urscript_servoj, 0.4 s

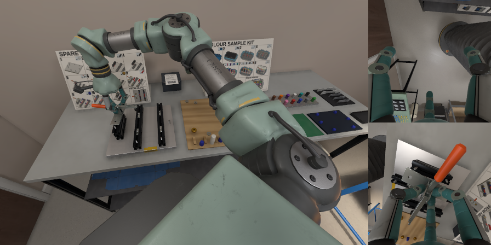R joints 105 22 -110 71 -98 97 -122, 591 -136 151, -4 5 -100, 74 -67 -6, 9, tips 0 -18 147, 7 8 143, -6 8 143. L joints -3 127 24 125 -79 100 -79, 307 334 323, 0 0 -100, 0 -100 0, 142, tips 0 82 147, 71 -41 147, -71 -41 147. Torso joints 380. Base. Head -43 49. Camera 84 -51 552, 48 -45 -75, -68 -74 0
servoj([1.8283, 0.3819, -1.9196, 1.2429, -1.7126, 1.6847, -2.1285]) # right
rq_move(239) # right
set_thumb([0.000, -0.018, 0.147]) # right
set_index([0.007, 0.008, 0.143]) # right
set_middle([-0.006, 0.008, 0.143]) # right
servoj([-0.0439, 2.2225, 0.4157, 2.1802, -1.3866, 1.7454, -1.3843]) # left
rq_move(0) # left
set_thumb([0.000, 0.082, 0.147]) # left
set_index([0.071, -0.041, 0.147]) # left
set_middle([-0.071, -0.041, 0.147]) # left
set_torso([0.380])
set_base([0.000, 0.000, 0.0000])
set_head([-0.7440, 0.8511])

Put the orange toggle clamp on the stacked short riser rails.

servoj([1.7946, 0.3117, -1.9222, 1.1469, -1.7015, 1.6760, -2.2948]) # right
rq_move(255) # right
set_thumb([0.000, -0.001, 0.138]) # right
set_index([0.001, -0.002, 0.137]) # right
set_middle([0.000, -0.003, 0.137]) # right
servoj([-0.0427, 2.2221, 0.4162, 2.1813, -1.3858, 1.7457, -1.3835]) # left
set_base([0.000, 0.000, 0.0004])
